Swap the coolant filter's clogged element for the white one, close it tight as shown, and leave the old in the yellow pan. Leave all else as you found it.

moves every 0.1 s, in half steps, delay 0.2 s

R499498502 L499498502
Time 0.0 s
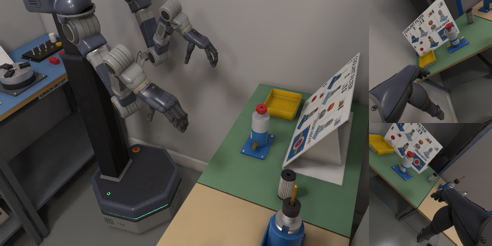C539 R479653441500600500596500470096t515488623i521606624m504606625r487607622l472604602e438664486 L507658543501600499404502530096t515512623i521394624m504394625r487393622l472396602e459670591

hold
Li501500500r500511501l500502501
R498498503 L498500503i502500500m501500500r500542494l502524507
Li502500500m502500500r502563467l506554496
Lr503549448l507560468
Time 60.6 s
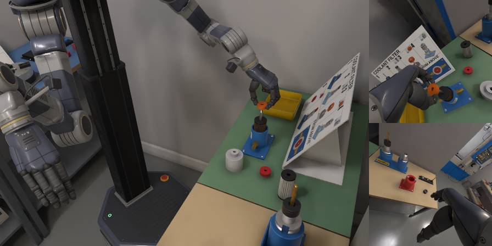C539 R426628363500600500567500425096t515488623i521606624m504606625r487607622l472604602e413639422 L559661473501600499410502543026t515475624i524434626m506435625r490460560l480461554e518633561

L533570572e449496555
L529580570500502500500
L527588556t501484496r499499499l500499499e473488538
L523594543500502500500e509470533
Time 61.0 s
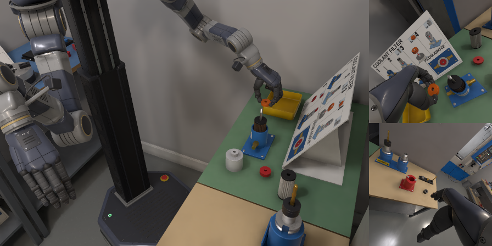C539 R426628363500600500567500425096t515488623i521606624m504606625r487607622l472604602e413639422 L565671486501600499410501543026t515475624i524434626m506435625r490459558l479461552e510633570

L517600534e529464525
L512600528r500498499l500499499e523480506
L504582515498502499500e504504491
L499558504e496516485
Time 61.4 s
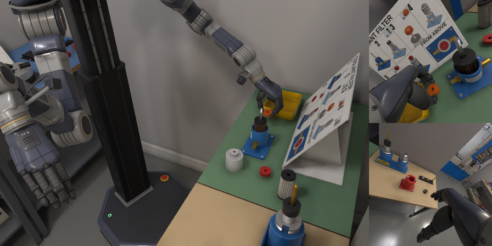C539 R426628363500600500567500425096t515488623i521606624m504606625r487607622l472604602e413639422 L570692496501600499411501545025t514475624i524434626m506435625r490459557l479460551e510627577

L497530500
hold
L497502500
hold
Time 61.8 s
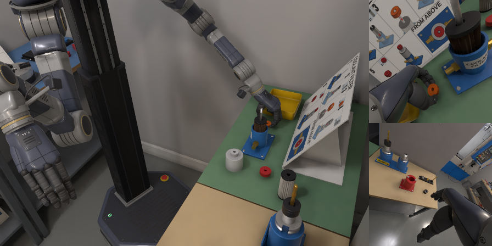C539 R426628363500600500567500425096t515488623i521606624m504606625r487607622l472604602e413639422 L571706498501600498411502546025t514476624i524434625m506435625r490457556l478459551e510629575

L499500502
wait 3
L499498502500498500500t502486497i499507498m500505498
Lt501494499i499503499m500502499
L499498502500496500500t500501500i500499500m500499500
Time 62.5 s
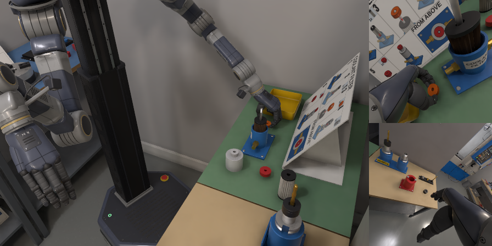C539 R426628363500600500567500425096t515488623i521606624m504606625r487607622l472604602e413639422 L571706498501600498411502545026t514476624i524434625m506435625r490457556l478459551e509629575

L499494502t500502500i500498500m500498500
L498480503t500503500i500497500m500497500
L499460502t500504500i500497500m500496500
L494438488t500510500i500489500m500488500r500502503l500501501
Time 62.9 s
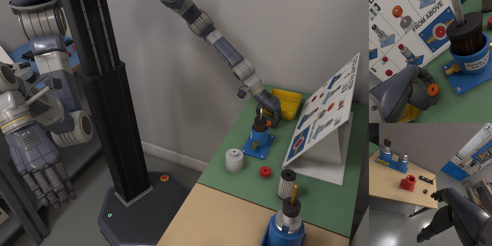C539 R426628363500600500567500425096t515488623i521606624m504606625r487607622l472604602e413639422 L571704499501600498410502543031t514478624i524432625m506433625r490457556l478459551e509629576

L487424476502502501500t501517500i500482500m500481500r500503504l500502505
L477426459i500483500m500482500r500502506l500501504
L470434445l501501506e527500480
L465442439e528506471
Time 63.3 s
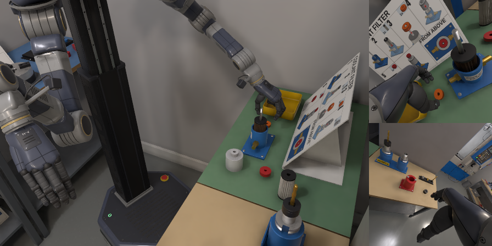C539 R426628363500600500567500425096t515488623i521606624m504606625r487607622l472604602e413639422 L569689493501600499410501544064t515493624i524414626m506414625r490460560l478460554e512626576

L465448439500502500500r500500502l501500504
L465456439r500500502
L467462440r500500502l500500501
L471474450r500500502
